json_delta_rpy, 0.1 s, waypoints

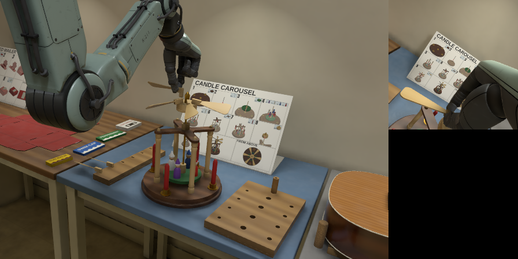R 614 71 326, 8 4 -100, 100 -4 8, 0, tips 19 45 148, 22 66 150, 8 54 76, -13 51 67. Base. Camera -186 -415 527, 83 44 -34, 49 -87 7

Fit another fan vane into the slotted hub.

{"arm": {"position": {"x": -0.4, "y": 0.6, "z": -3.0}, "rotation": {"roll": 0.0, "pitch": -0.3, "yaw": 0.2}, "thumb": {"thumb_x": 1.5, "thumb_y": 13.8, "thumb_z": -4.1}, "index": {"index_x": 2.0, "index_y": -14.9, "index_z": -5.9}, "middle": {"middle_x": -0.1, "middle_y": 0.0, "middle_z": -0.2}, "ring": {"ring_x": 0.0, "ring_y": -0.8, "ring_z": 0.5}}, "base": {"forward": -0.5, "left": 0.0, "turn_left": 0.0}}
